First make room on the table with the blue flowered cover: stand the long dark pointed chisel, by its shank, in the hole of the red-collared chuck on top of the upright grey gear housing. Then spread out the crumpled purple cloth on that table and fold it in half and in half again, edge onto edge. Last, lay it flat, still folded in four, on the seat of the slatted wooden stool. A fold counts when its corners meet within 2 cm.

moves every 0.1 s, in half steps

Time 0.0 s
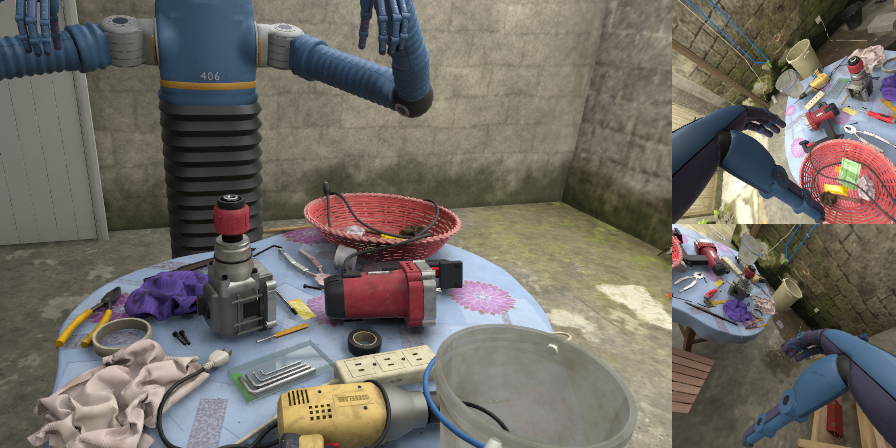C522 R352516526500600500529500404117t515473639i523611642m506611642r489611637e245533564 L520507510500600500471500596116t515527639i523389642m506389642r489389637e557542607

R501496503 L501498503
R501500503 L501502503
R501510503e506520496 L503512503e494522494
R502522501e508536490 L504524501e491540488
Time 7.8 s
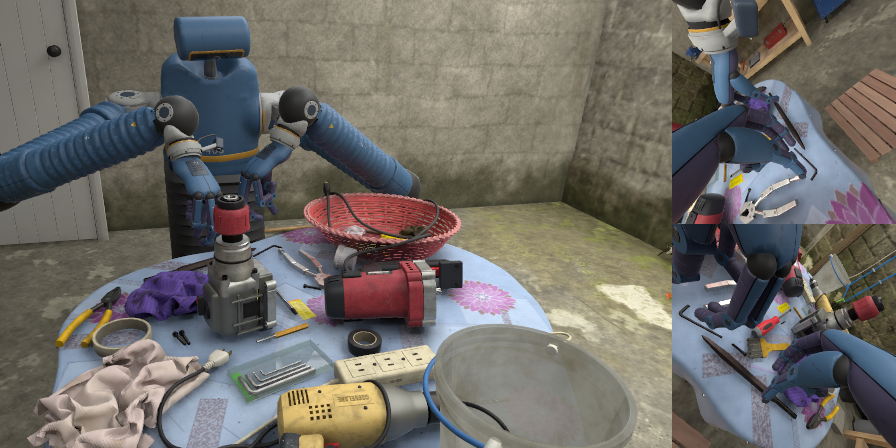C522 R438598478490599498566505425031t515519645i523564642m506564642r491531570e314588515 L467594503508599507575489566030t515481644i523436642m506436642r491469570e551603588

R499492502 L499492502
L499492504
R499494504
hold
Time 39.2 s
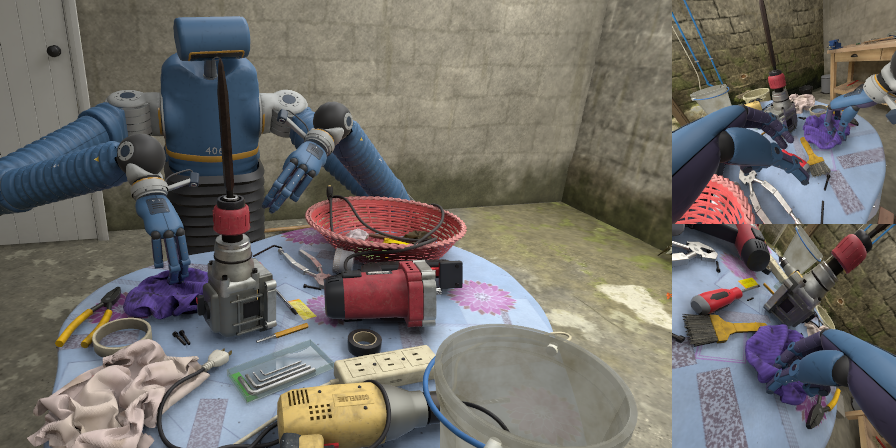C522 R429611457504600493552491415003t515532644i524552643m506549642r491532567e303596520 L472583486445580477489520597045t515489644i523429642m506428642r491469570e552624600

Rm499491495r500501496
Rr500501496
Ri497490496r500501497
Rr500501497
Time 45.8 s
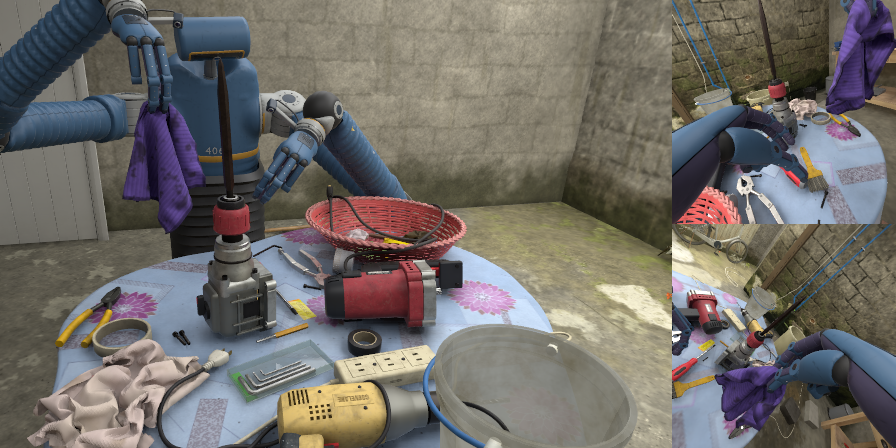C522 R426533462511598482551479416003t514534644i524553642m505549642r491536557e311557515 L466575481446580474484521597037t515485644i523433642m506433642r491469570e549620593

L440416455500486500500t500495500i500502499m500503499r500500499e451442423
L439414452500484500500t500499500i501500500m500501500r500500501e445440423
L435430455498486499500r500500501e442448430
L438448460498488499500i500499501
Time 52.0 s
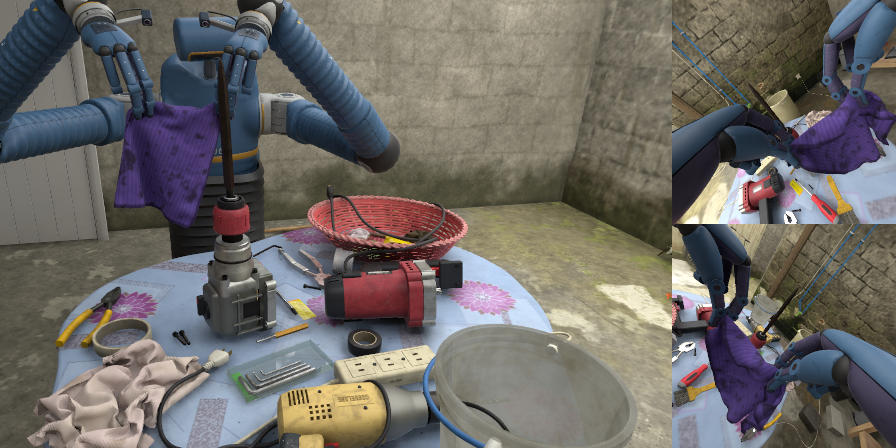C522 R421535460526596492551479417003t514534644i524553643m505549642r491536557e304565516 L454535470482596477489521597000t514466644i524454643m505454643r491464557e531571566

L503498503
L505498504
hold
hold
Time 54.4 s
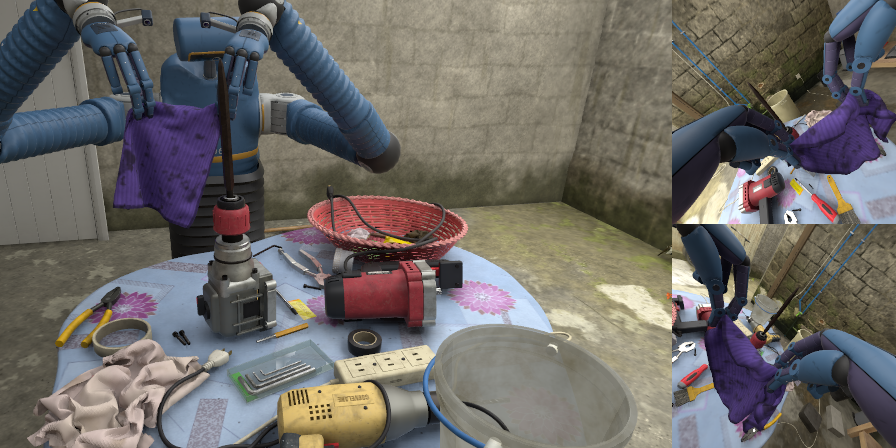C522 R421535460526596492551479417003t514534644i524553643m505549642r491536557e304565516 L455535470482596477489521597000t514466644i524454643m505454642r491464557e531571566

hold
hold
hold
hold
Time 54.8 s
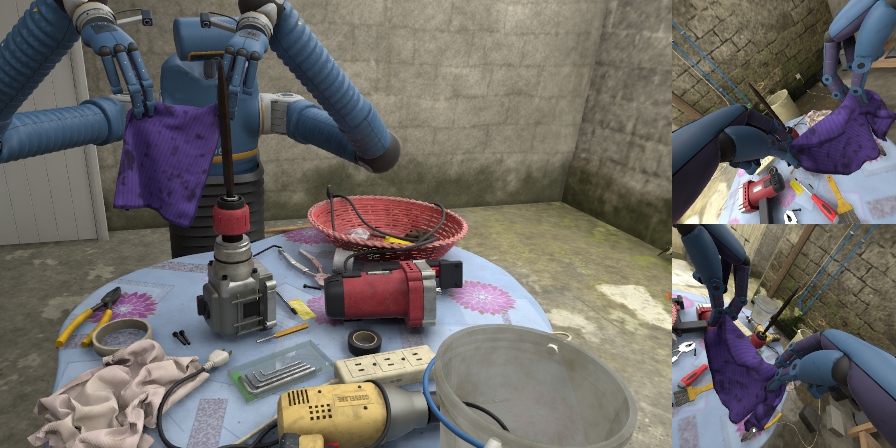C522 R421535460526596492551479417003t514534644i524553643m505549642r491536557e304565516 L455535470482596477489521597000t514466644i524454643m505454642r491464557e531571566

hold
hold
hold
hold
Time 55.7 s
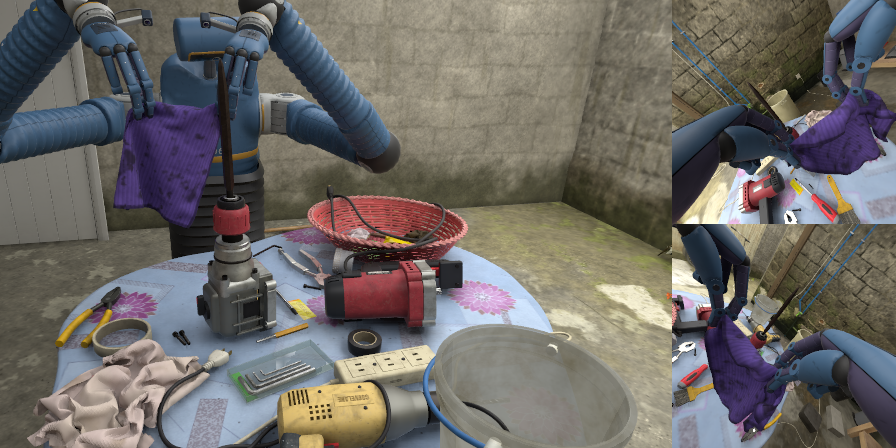C522 R421535460526596492551479417003t514534644i524553643m505549642r491536557e304565516 L455535470482596477489521597000t514466644i524454643m505454643r491464557e531571566

hold
hold
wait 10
Rt501512499i499495497m500497497r500499503
Rt501494501i500508499m501511500r500498506
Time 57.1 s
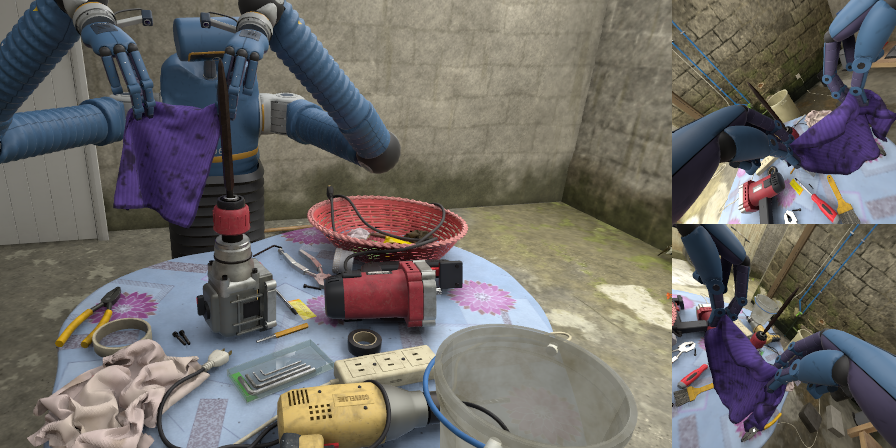C522 R421535460526596492551479417004t514534644i524554642m506550642r491535559e304565516 L455535470482596477489521597000t514466644i524454643m505454643r491464557e531571566

Rt500480501i500516500m501520501r500495509
Rt500476500i500517500m501520501r500498507
Rt500484499m500511500r500499507
Rt500495499
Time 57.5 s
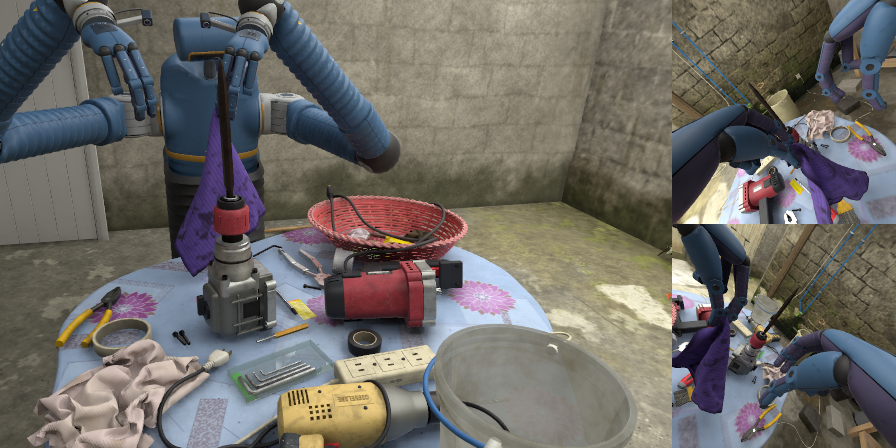C522 R421535460526596492551479417045t515512644i524571642m507571642r491532568e304565516 L455535470482596477489521597000t514466644i524454643m505454643r491464557e531571566

hold
hold
Ri500499500
hold
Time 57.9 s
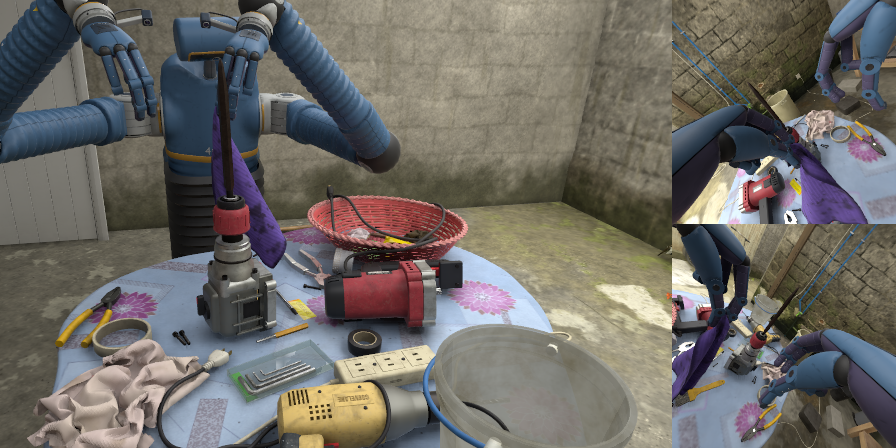C522 R421535460526596492551479417045t515512644i524572642m506571642r491532571e304565516 L455535470482596477489521597000t514466644i524454643m505454643r491464557e531571566

hold
hold
R501496504
R497494503 L501494503
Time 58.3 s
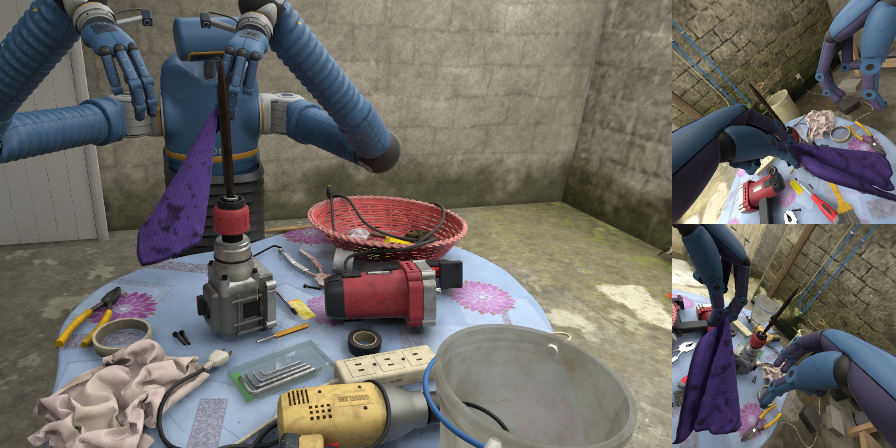C522 R421535460526596492551479417045t515512644i524571642m506571642r491532571e304566516 L455535470482596477489521597000t514466644i524454643m505454643r491464557e531571566

R480488497 L499488502
R459482489 L497482501
R435486485501500496500 L489474500501500498500
R420498486505500493500 L481468500500500494500
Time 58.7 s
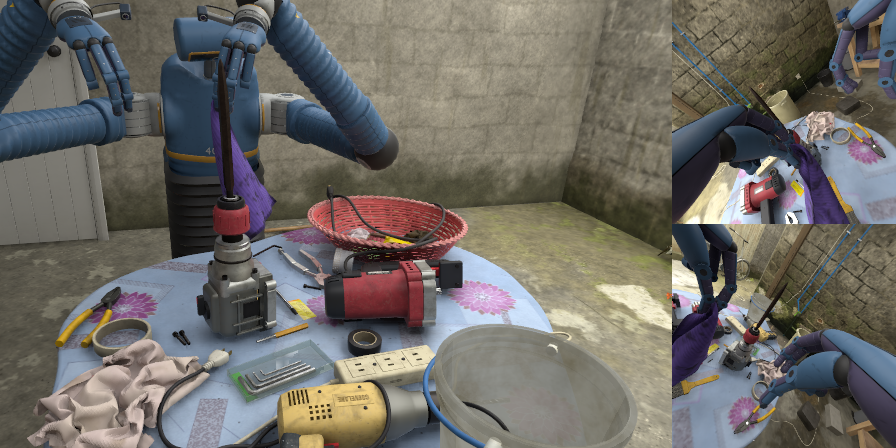C522 R410533457527596492551479417045t515512644i524571642m506571642r491532571e299566518 L453532470483596478489521597000t514466644i524454643m505454643r491464557e530569565

R413524488509500486500e428544529 L467468499501498485500
R419550494512500479500 L459468496503496480500
R429570502514500473500 L456472497503494480500
R444584507516500474500 L463480497502496482500
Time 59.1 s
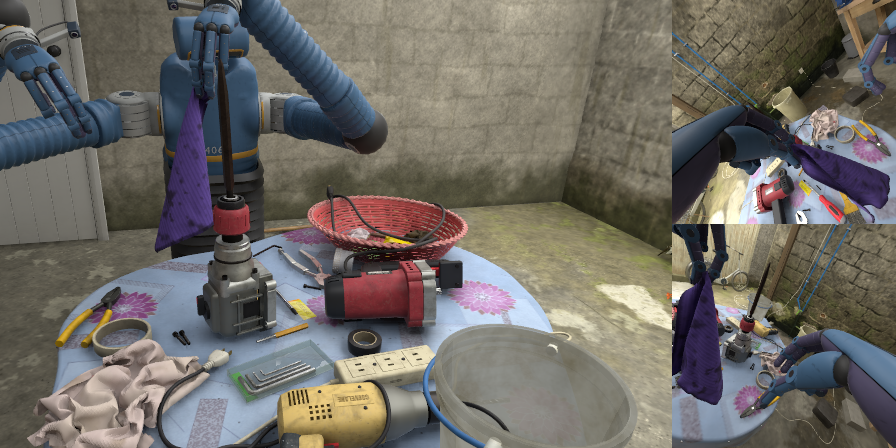C522 R394545457543590501547478415045t515512644i524571642m506571642r491532571e282578526 L445526469497598479489520597000t514466644i524454643m505454643r491464557e522558561

R467592516514500478500 L475486497500498487500
R486596522511500481500 L491488501500498494500
R499596525510500484500e453568542 L499492504
R502590524509500486500e460558541
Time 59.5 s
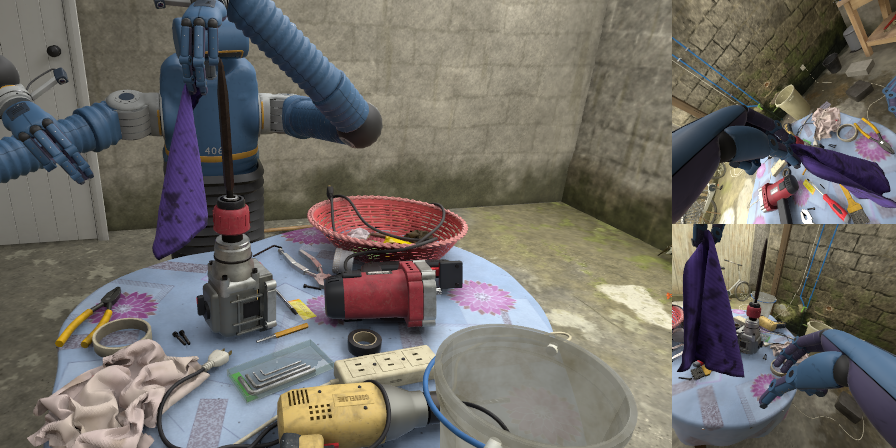C522 R392566461554584508544479413045t515512644i524571642m506571642r491532571e270594535 L443525468502598480489520597000t514466644i524454643m505454643r491464557e518554560

R503570520507500488500e473548533
R503544516503498491500 L501494503
R503522510
hold
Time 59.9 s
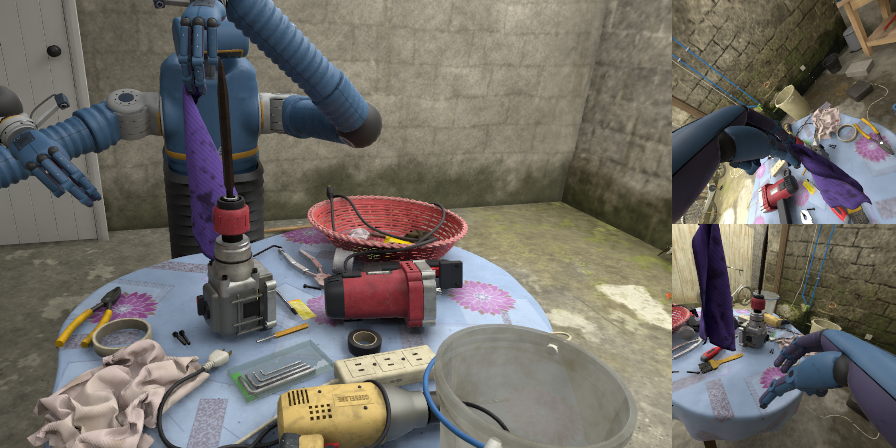C522 R392575464559580510544479413045t515512644i524571642m506571642r491532571e265601541 L443525468502598480489520597000t514466644i524454643m505454643r491464557e518554560

hold
L501496503
R499496502
hold
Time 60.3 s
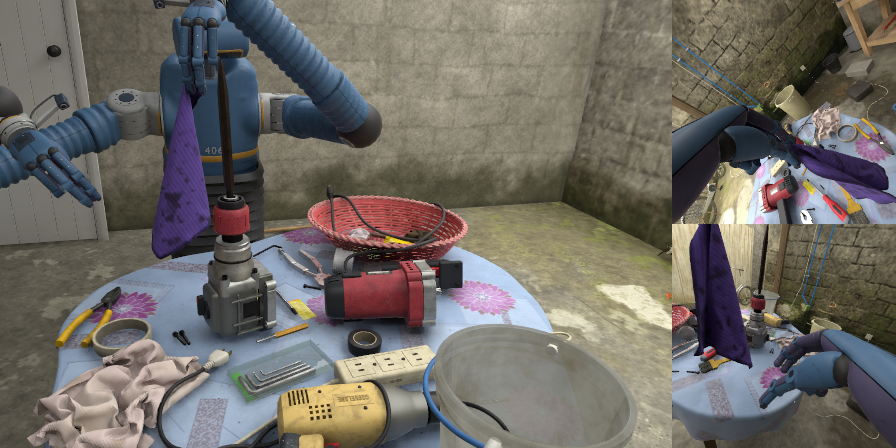C522 R392575464559580510544479413045t515512644i524571642m506571642r491532571e265601541 L443525468502598480489520597000t514466644i524454643m505454643r491464557e518554560

hold
hold
hold
hold
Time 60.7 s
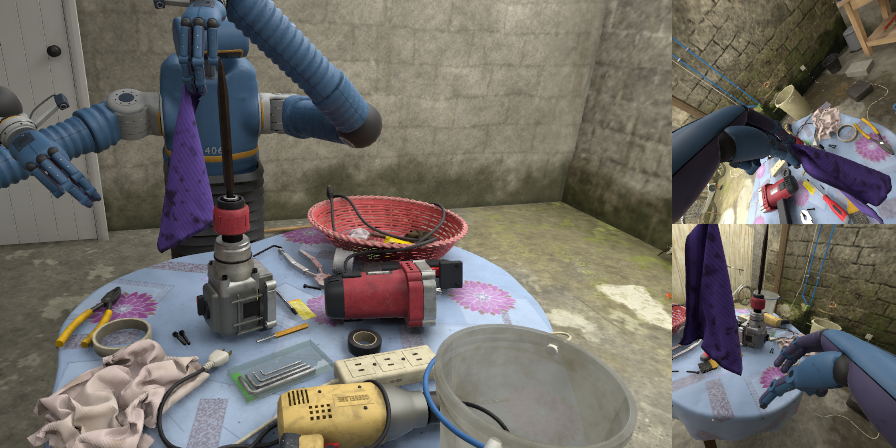C522 R392575464559580510544479413045t515512644i524571642m506571642r491532571e265601541 L443525468502598480489520597000t514466644i524454643m505454643r491464557e518554560

hold
hold
hold
hold
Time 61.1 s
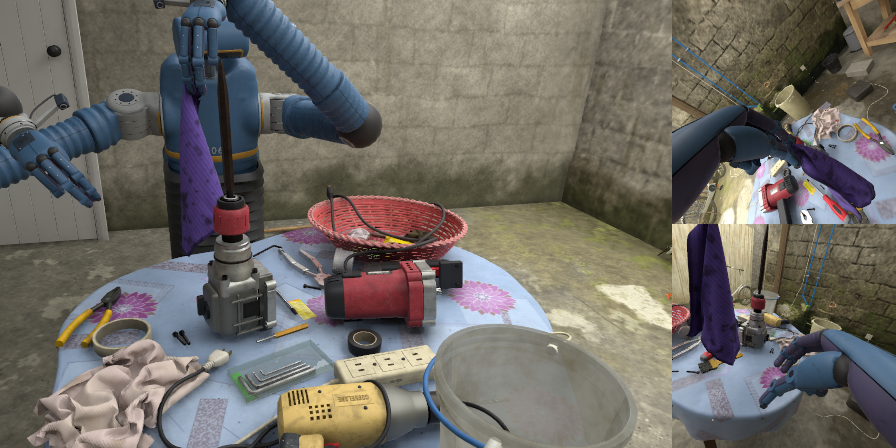C522 R392575464559580510544479413045t515512644i524571642m506571642r491532571e265601541 L443525468502598480489520597000t514466644i524454643m505454643r491464557e518554560

hold
hold
hold
hold
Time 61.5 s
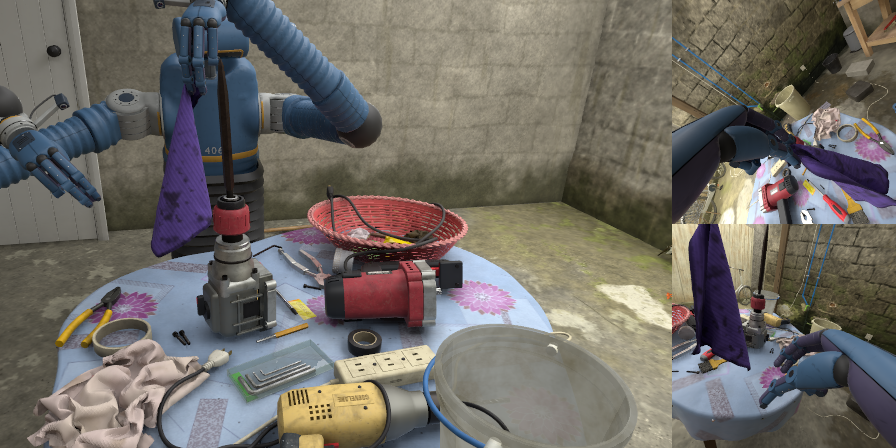C522 R392575464559580510544479413045t515512644i524571642m506571642r491532571e265601541 L443525468502598480489520597000t514466644i524454643m505454643r491464557e518554560

hold
hold
hold
hold
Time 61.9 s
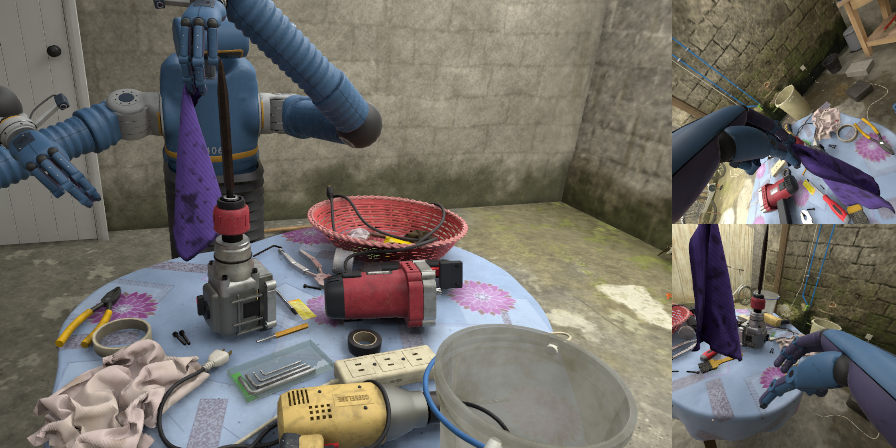C522 R392575464559580510544479413045t515512644i524571642m506571642r491532571e265601541 L443525468502598480489520597000t514466644i524454643m505454643r491464557e518554560

hold
hold
hold
hold
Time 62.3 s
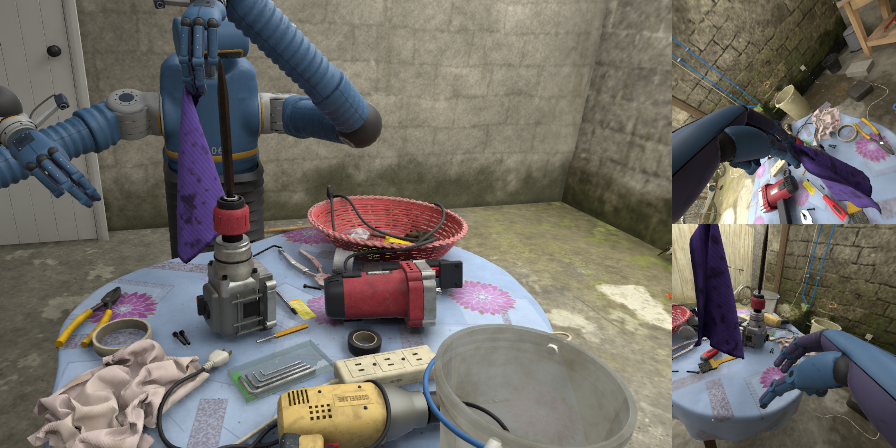C522 R392575464559580510544479413045t515512644i524571642m506571642r491532571e265601541 L443525468502598480489520597000t514466644i524454643m505454643r491464557e518554560

hold
hold
hold
hold
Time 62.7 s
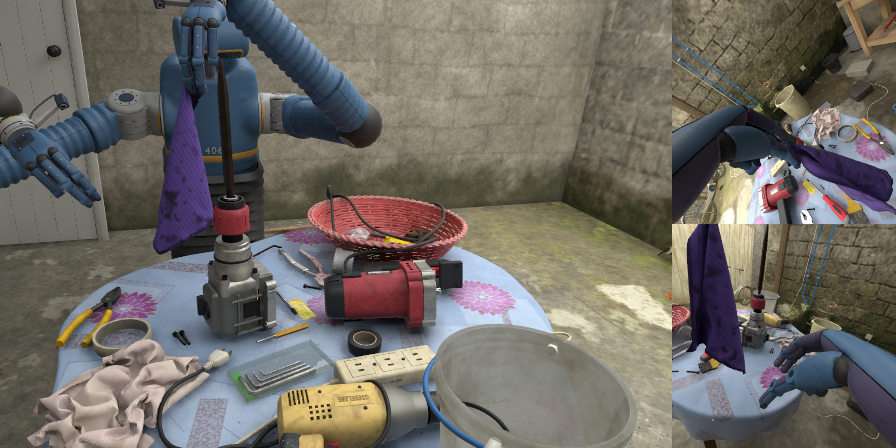C522 R392575464559580510544479413045t515512644i524571642m506571642r491532571e265601541 L443525468502598480489520597000t514466644i524454643m505454643r491464557e518554560

hold
hold
hold
hold
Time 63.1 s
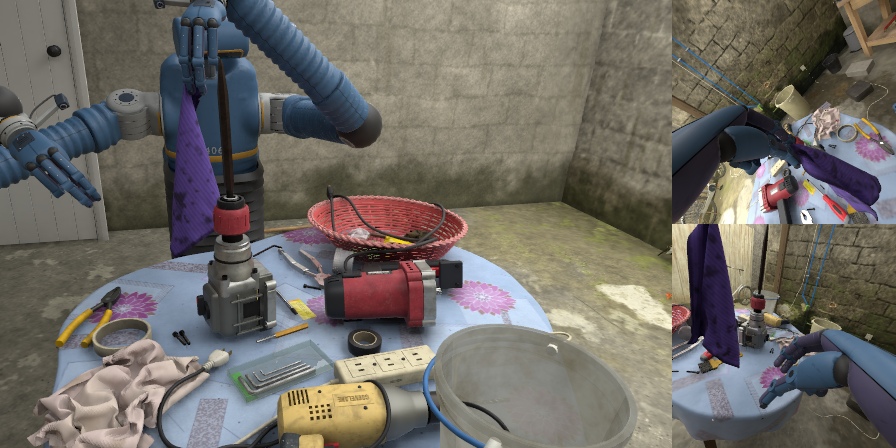C522 R392575464559580510544479413045t515512644i524571642m506571642r491532571e265601541 L443525468502598480489520597000t514466644i524454643m505454643r491464557e518554560

hold
hold
hold
hold
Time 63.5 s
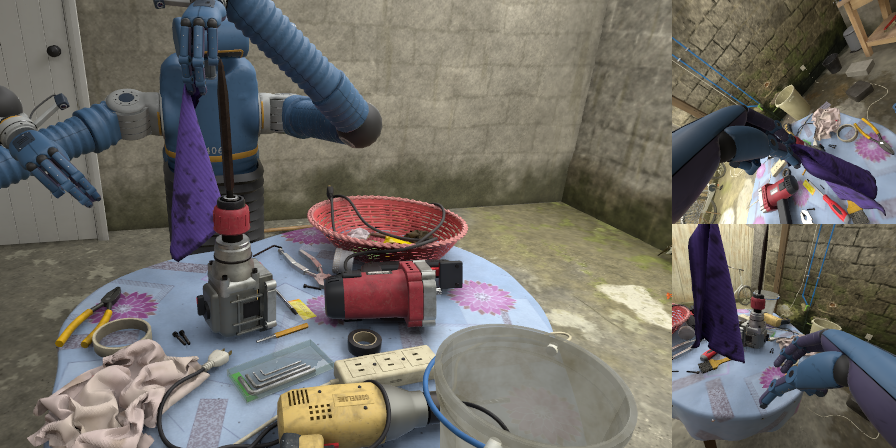C522 R392575464559580510544479413045t515512644i524571642m506571642r491532571e265601541 L443525468502598480489520597000t514466644i524454643m505454643r491464557e518554560

hold
hold
hold
hold
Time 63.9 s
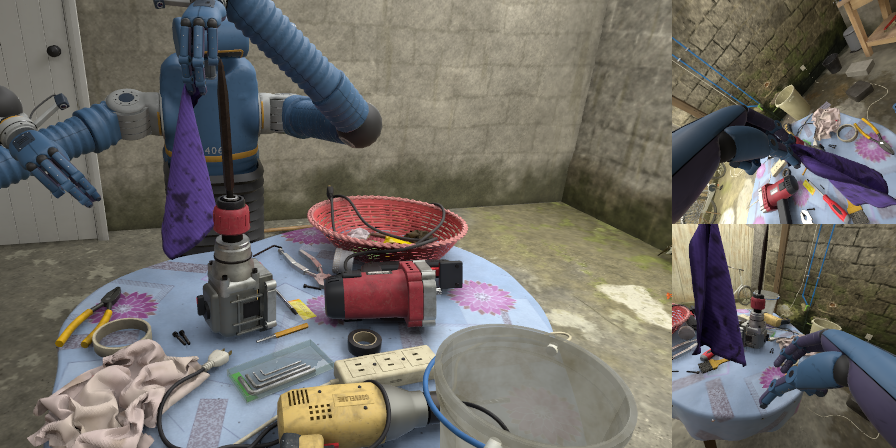C522 R392575464559580510544479413045t515512644i524571642m506571642r491532571e265601541 L443525468502598480489520597000t514466644i524454643m505454643r491464557e518554560

hold
hold
hold
hold
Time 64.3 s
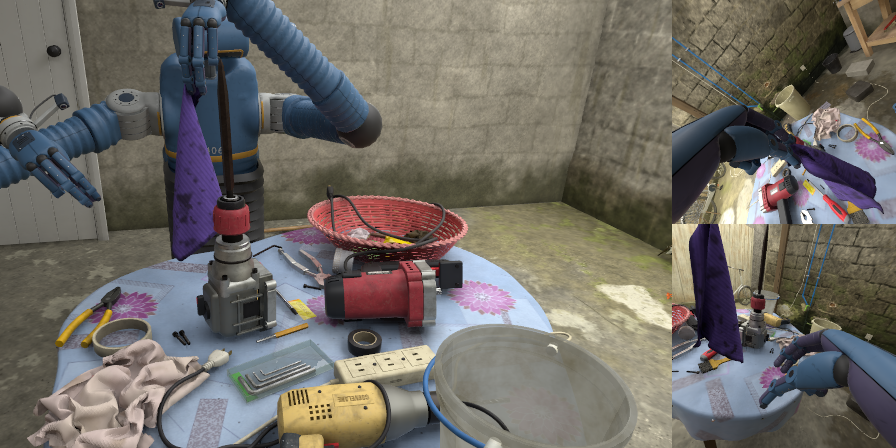C522 R392575464559580510544479413045t515512644i524571642m506571642r491532571e265601541 L443525468502598480489520597000t514466644i524454643m505454643r491464557e518554560

hold
hold
hold
hold
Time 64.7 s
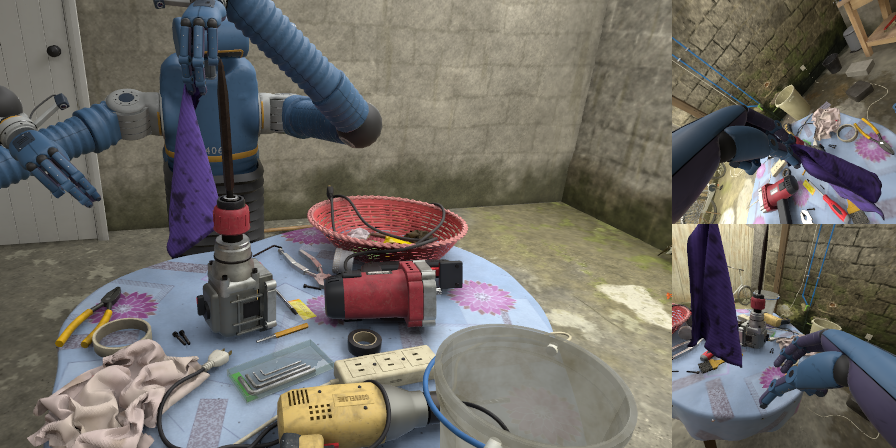C522 R392575464559580510544479413045t515512644i524571642m506571642r491532571e265601541 L443525468502598480489520597000t514466644i524454643m505454643r491464557e518554560

hold
hold
hold
hold
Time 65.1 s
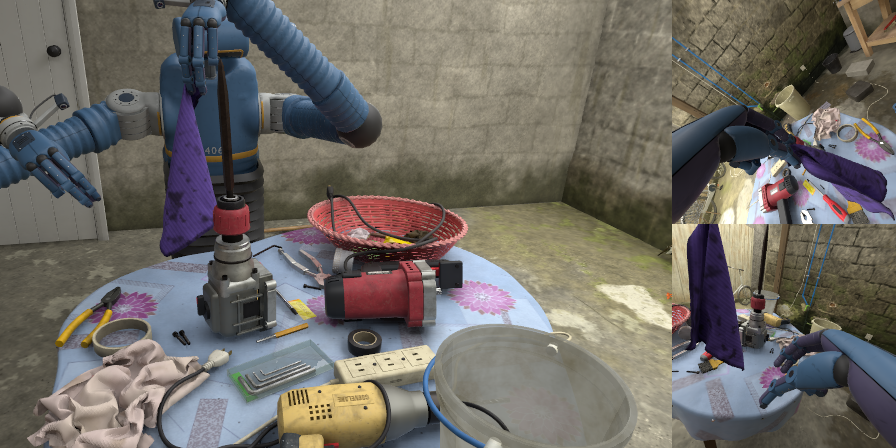C522 R392575464559580510544479413045t515512644i524571642m506571642r491532571e265601541 L443525468502598480489520597000t514466644i524454643m505454643r491464557e518554560

hold
hold
hold
hold
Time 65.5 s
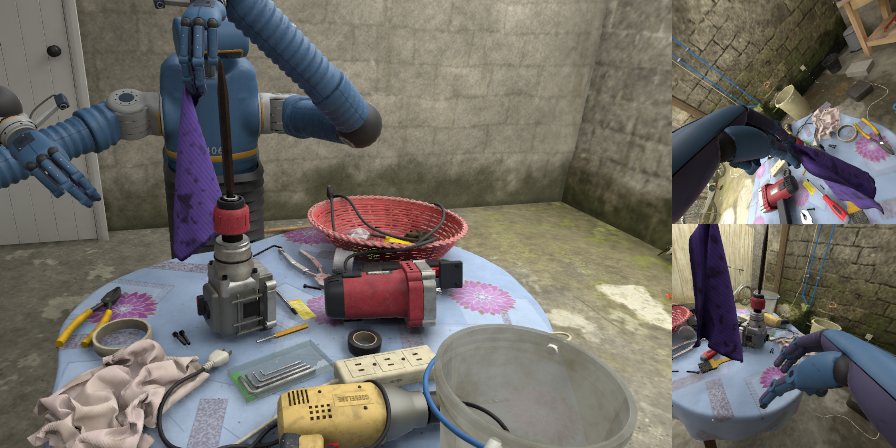C522 R392575464559580510544479413045t515512644i524571642m506571642r491532571e265601541 L443525468502598480489520597000t514466644i524454643m505454643r491464557e518554560

hold
hold
hold
hold
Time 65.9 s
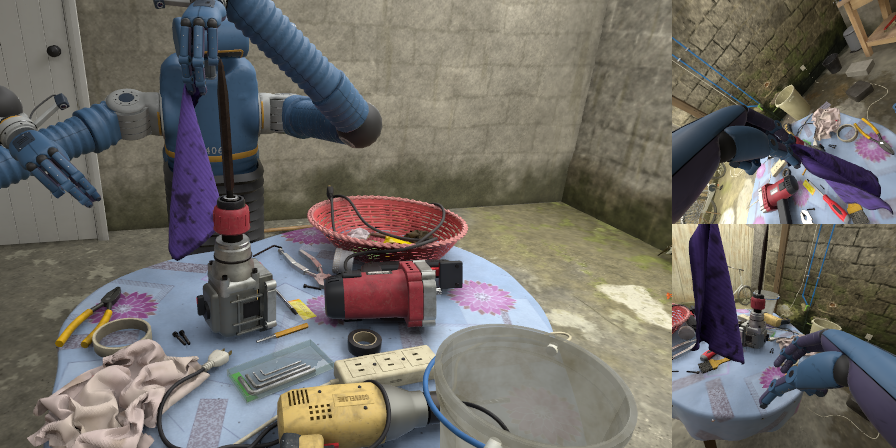C522 R392575464559580510544479413045t515512644i524571642m506571642r491532571e265601541 L443525468502598480489520597000t514466644i524454643m505454643r491464557e518554560

hold
hold
hold
hold
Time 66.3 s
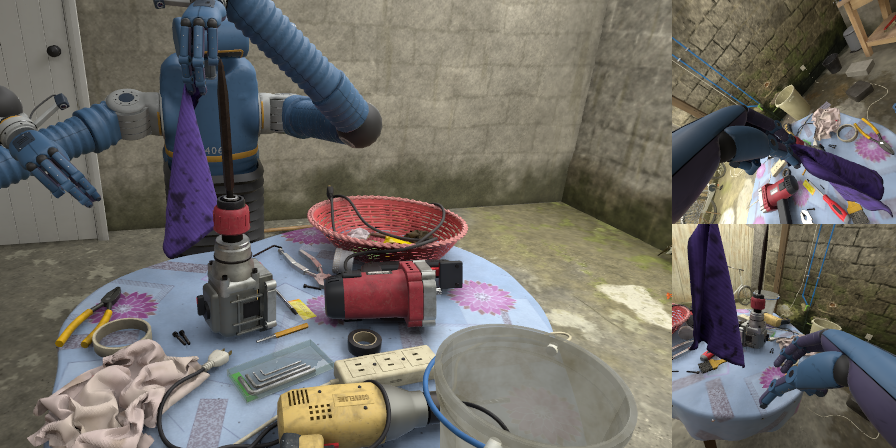C522 R392575464559580510544479413045t515512644i524571642m506571642r491532571e265601541 L443525468502598480489520597000t514466644i524454643m505454643r491464557e518554560

hold
hold
hold
hold
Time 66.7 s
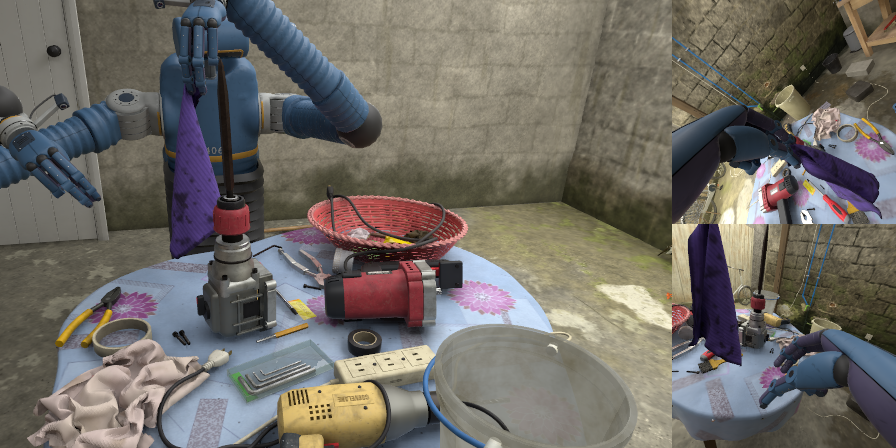C522 R392575464559580510544479413045t515512644i524571642m506571642r491532571e265601541 L443525468502598480489520597000t514466644i524454643m505454643r491464557e518554560

hold
hold
hold
hold
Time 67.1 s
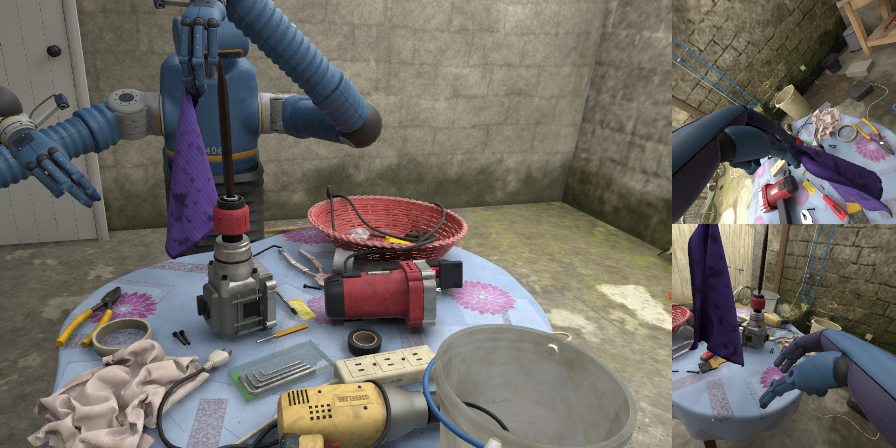C522 R392575464559580510544479413045t515512644i524571642m506571642r491532571e265601541 L443525468502598480489520597000t514466644i524454643m505454643r491464557e518554560

hold
hold
hold
hold
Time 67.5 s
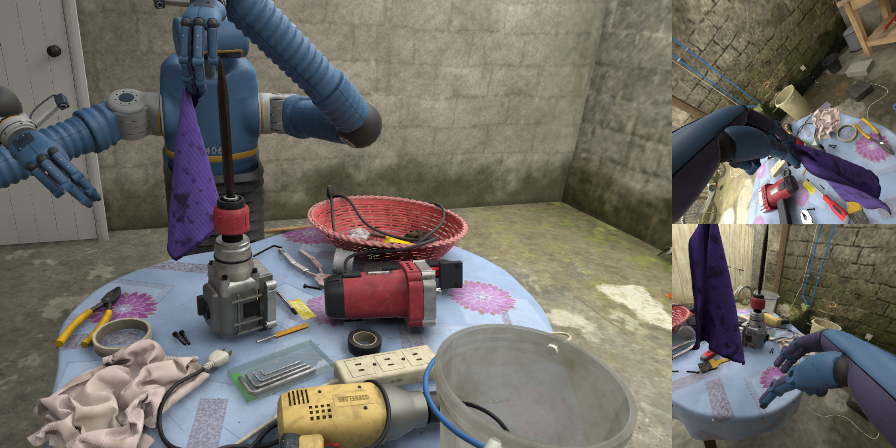C522 R392575464559580510544479413045t515512644i524571642m506571642r491532571e265601541 L443525468502598480489520597000t514466644i524454643m505454643r491464557e518554560

hold
hold
hold
hold
